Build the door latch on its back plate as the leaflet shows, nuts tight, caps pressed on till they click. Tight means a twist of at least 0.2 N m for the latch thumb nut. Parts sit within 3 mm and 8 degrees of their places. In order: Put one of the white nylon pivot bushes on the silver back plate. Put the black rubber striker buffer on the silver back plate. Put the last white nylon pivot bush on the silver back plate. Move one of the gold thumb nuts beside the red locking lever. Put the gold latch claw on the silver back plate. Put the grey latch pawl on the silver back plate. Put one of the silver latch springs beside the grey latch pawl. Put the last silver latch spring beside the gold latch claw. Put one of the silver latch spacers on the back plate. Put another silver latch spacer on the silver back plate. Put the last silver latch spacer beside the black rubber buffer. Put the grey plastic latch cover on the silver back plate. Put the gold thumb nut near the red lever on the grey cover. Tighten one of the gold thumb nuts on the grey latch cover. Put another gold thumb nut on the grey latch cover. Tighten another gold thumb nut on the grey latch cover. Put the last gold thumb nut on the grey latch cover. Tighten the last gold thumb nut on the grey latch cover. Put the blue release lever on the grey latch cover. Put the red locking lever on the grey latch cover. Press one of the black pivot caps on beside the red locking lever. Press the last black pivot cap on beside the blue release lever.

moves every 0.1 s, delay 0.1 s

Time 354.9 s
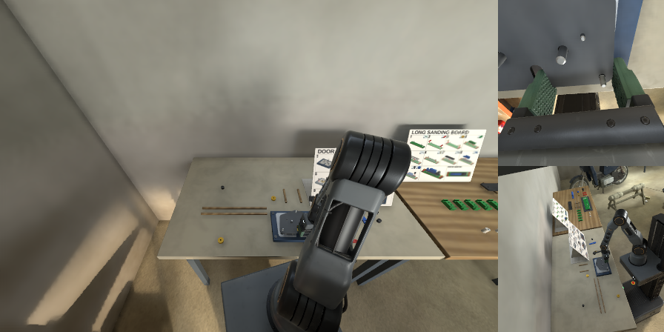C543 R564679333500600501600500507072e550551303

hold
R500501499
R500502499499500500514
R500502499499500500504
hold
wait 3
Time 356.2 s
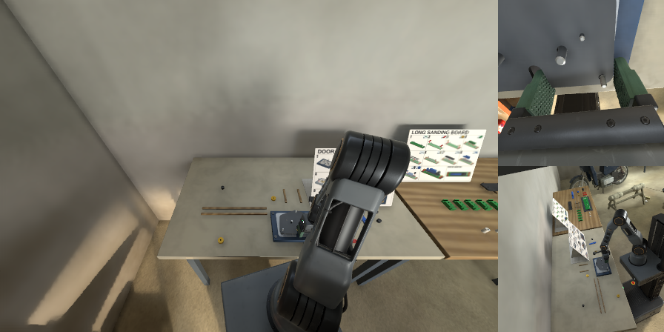C543 R564679333500600500600500507076e549550302

R506477502500496500500
R514476506500491500463
R529485513500479500500
R541496518500468500500
R547505521499464500500
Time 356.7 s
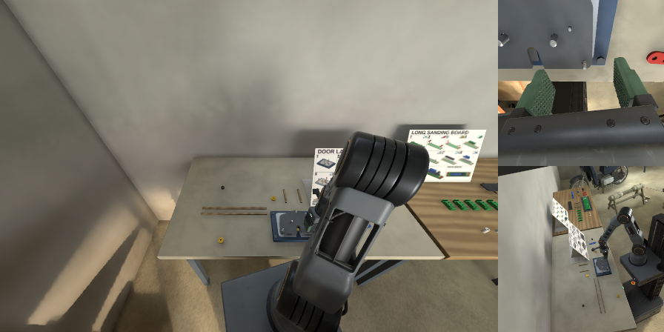C543 R574669337500600500595500531076e552549298

R547511522500463499500
R545519520500462499500
R542525517500465499500
R532526513501477500500
R520523509501489500500
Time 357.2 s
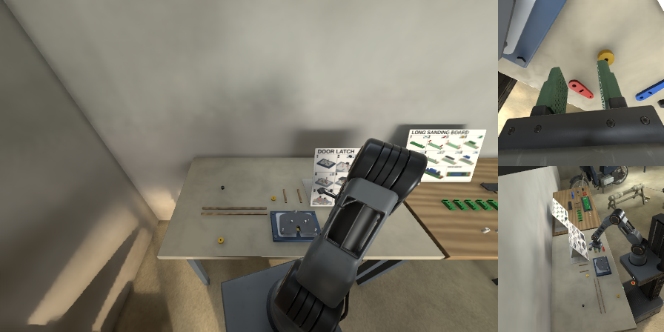C543 R598678347499600499555501583039e566562308

R510516506
R505510503
R502505501
hold
hold
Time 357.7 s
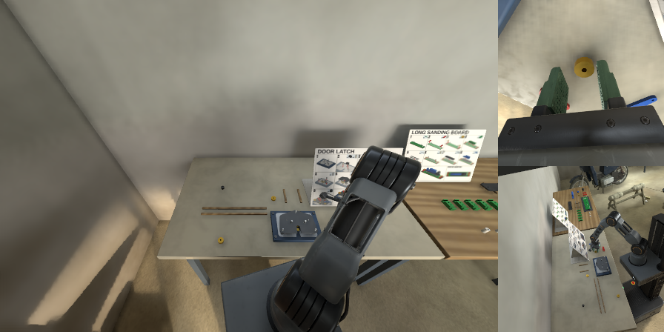C543 R603684349500600500551500586039e570566311

hold
R500502501
R500504502
R500505503
R500505502500500499500
R500505500
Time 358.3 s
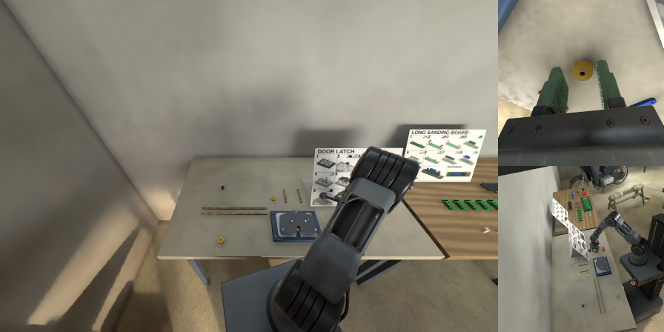C543 R603686350500600500551500586039e570567312

R500505500
R500505500
R500505500
hold
hold
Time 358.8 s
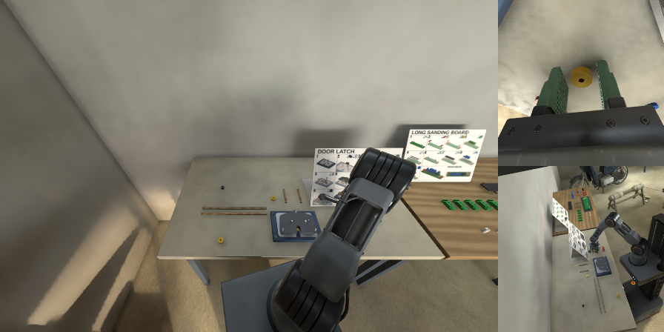C543 R603688350500600500551500586039e571569313

R500500500500500500461
hold
hold
hold
hold
hold
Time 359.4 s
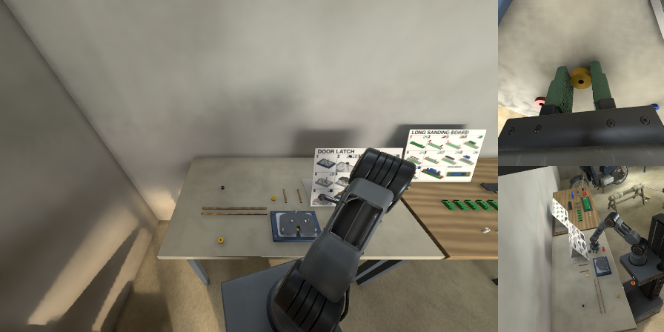C543 R603688350500600500551500586025e571569313

hold
hold
R500490500
R500478501500498500500
R499468500500488500500
R497464499500476500500
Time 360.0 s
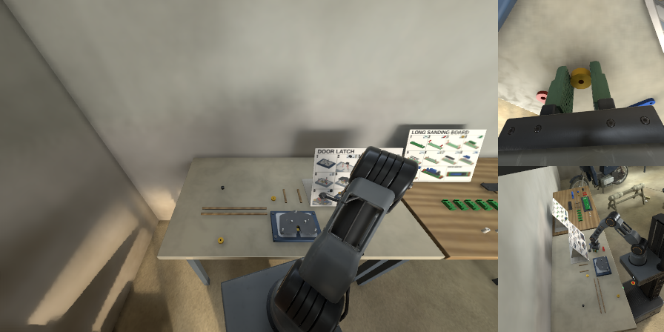C543 R603682351501600500547500588025e568564310

R489466495499468500500
R479472490499464500500
R471484486500462501500
R467494483500461501500
R466498483500461500500
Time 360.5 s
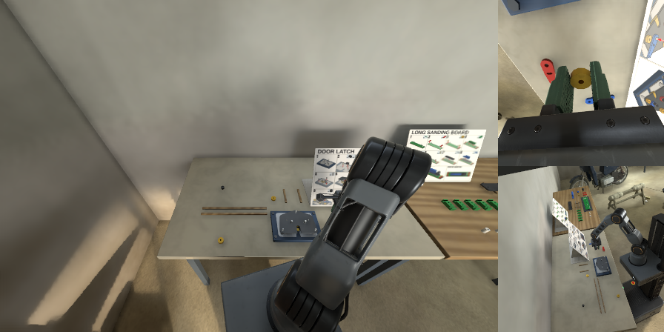C543 R592668346500600500484500599025e558553301

R465498484500463500500
R464499482500471500500
R465501482500482500500
R473503486500491501500
R483505491
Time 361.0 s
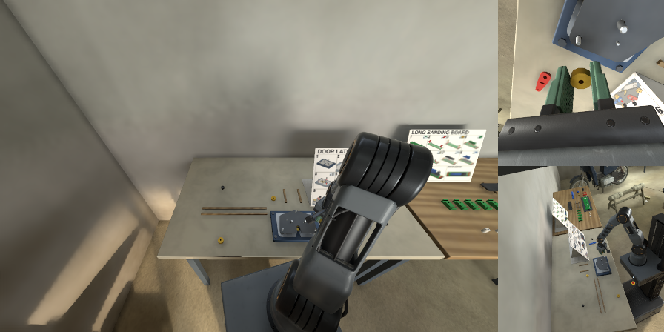C543 R573668336501600501436500577025e549547295

R492506495
R497506497
hold
R500501500
hold
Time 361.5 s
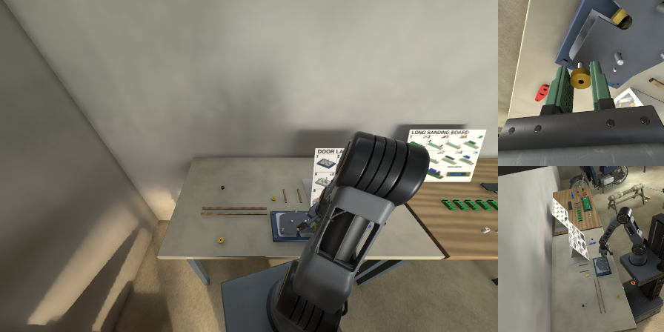C543 R570670334500600501436499577025e549547296

hold
R501501500
R502504500
R502506501
R501505501
R500505500
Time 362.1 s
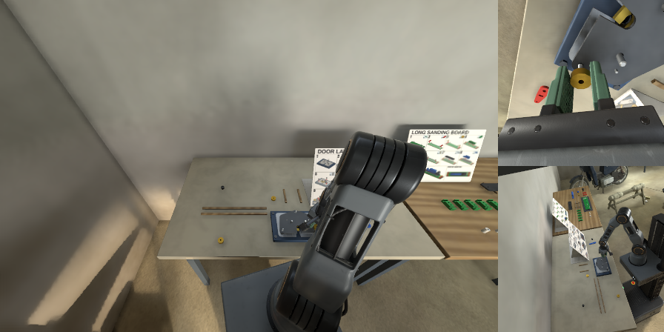C543 R571672334500600501436499577025e550548298

R500506499
R500509499
R500500500
hold
hold
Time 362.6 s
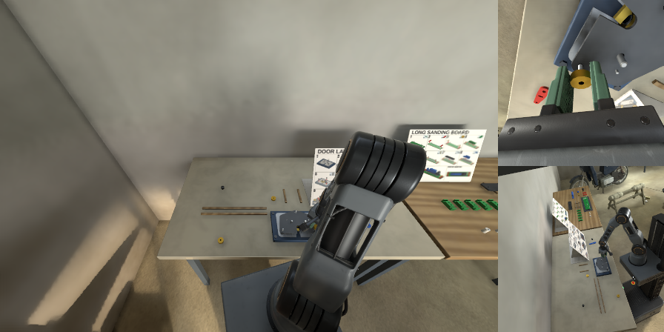C543 R571672334500600501436499577025e550548298

hold
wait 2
R500499499
R500499499
R500498499
R500498499
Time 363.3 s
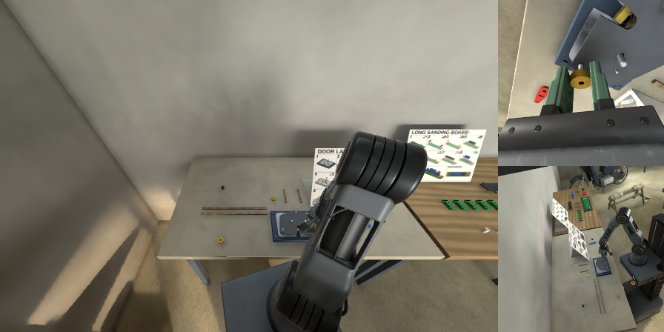C543 R571672334500600501436499577024e550548297

R500500499
R500503500
R500505500
R500505500
R500507500
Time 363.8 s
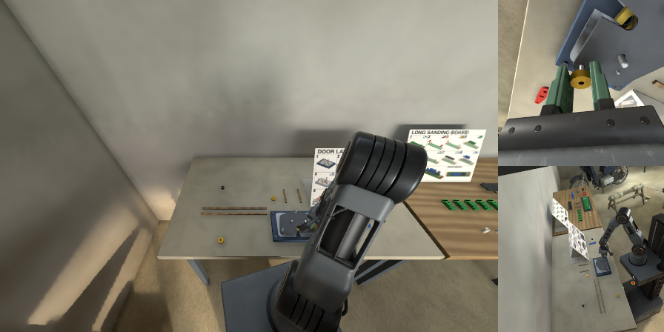C543 R571673334500600501436499577024e550548298

R500508500499500500500
R500499500499500500500
hold
hold
hold
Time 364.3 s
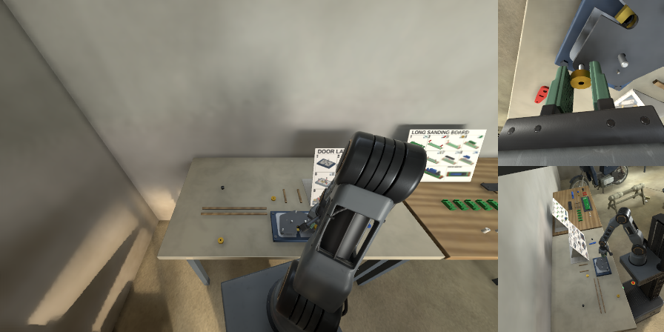C543 R571672334500600500436500577024e550548298

hold
hold
hold
R499499500
hold
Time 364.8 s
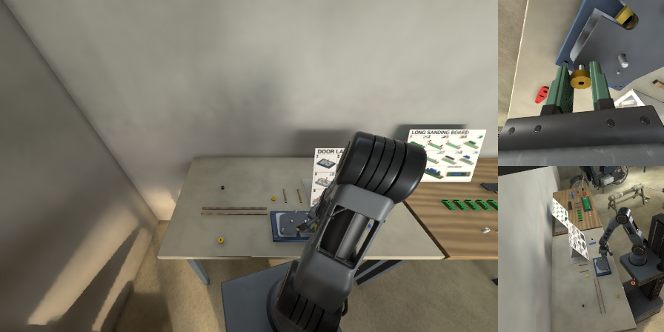C543 R571672334500600500436500577024e550548298

R499499499
R499500499
R499502500
R500505500
R500506501
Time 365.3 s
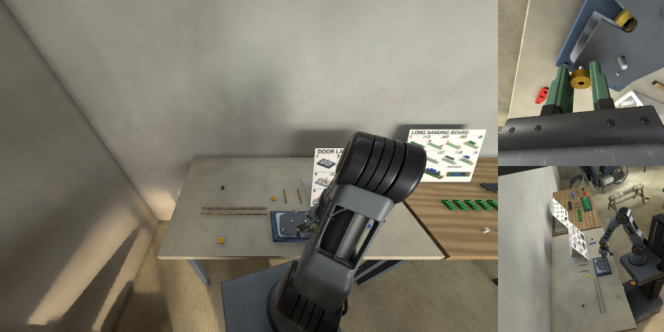C543 R570673334500600500436500577024e550548298

R500509501
R500500501
hold
hold
R500500499
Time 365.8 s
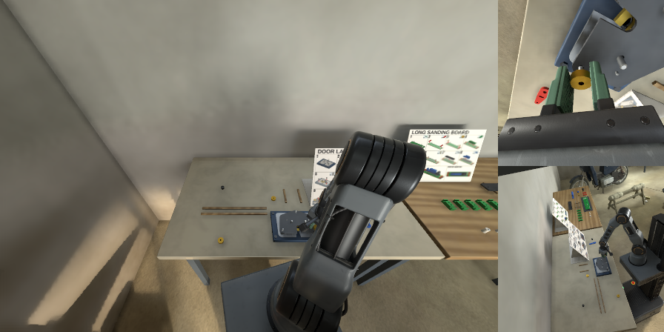C543 R570673334500600500436500577024e550548298

hold
hold
hold
hold
R500502500
R500503500
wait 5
R500503501
R501502501
R501502500
R501502499
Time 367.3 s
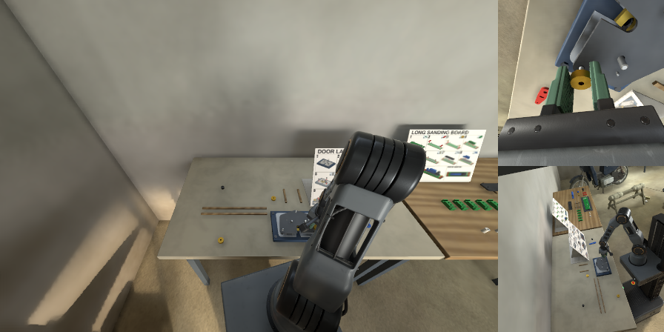C543 R570673334500600500436500577024e550549298

R500503499
R499503498
R499502498
R498502498
R497503498
R497503499
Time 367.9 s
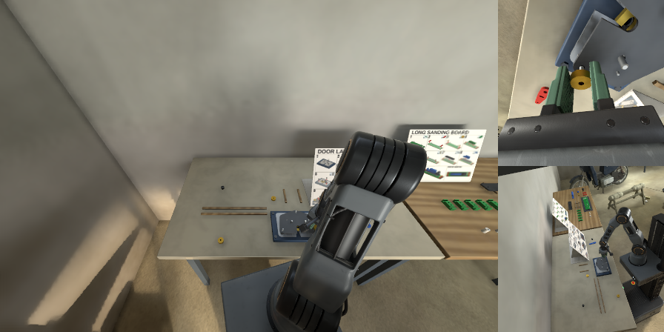C543 R570673333501600501436500577024e549548298

R497503500
R497503501
R499503501
R501503501
R502502502
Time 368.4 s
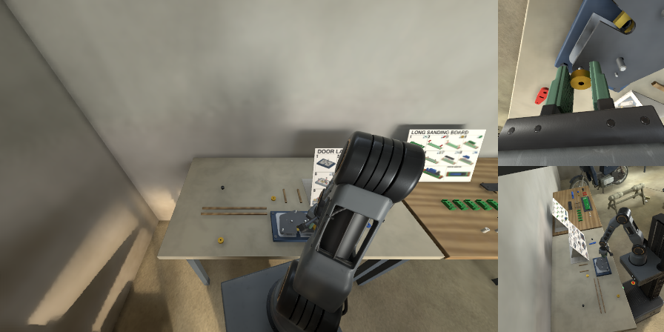C543 R570673334500600500436500577024e549548298

hold
R503503501
R503502500
R503502499
R501501499
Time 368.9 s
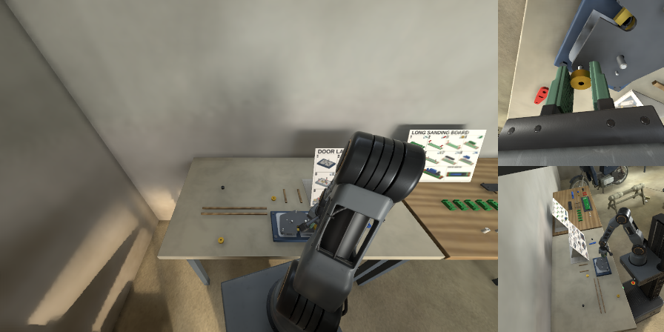C543 R571673334500600500436500577024e550549298

R499501499
R499502500
R500503500
R500503500
R500503500
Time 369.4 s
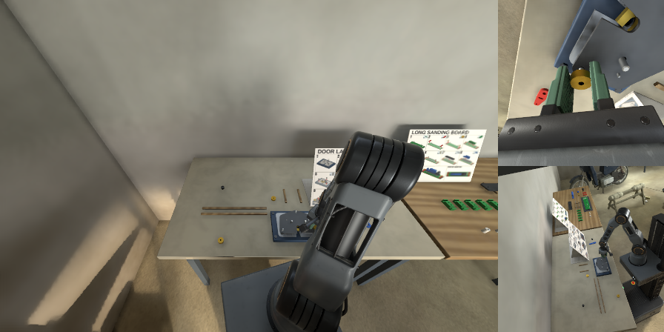C543 R571674334500600500436500577024e551549300

R500503500
R500503500
R500503500
R500504500
R500505500
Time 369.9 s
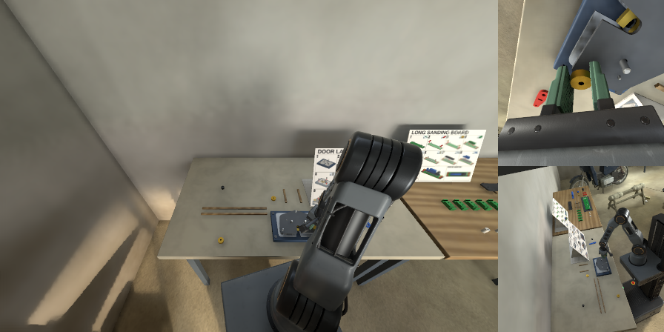C543 R571675334500600500436500577024e551550300

hold
R500504500
R500503500500500500500
hold
R500500500
hold
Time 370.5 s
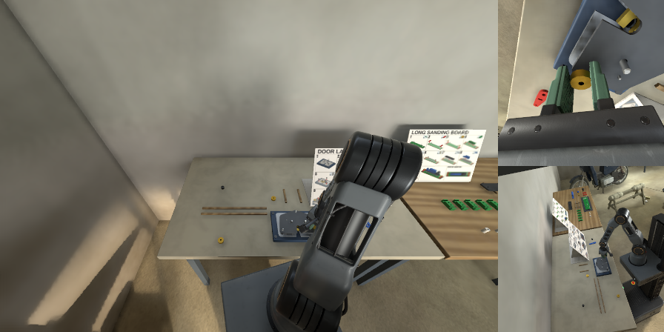C543 R571675334501600501436500577024e551550300

hold
hold
hold
R500500500500524500500
R501500500500548501500
R500500500500556501500
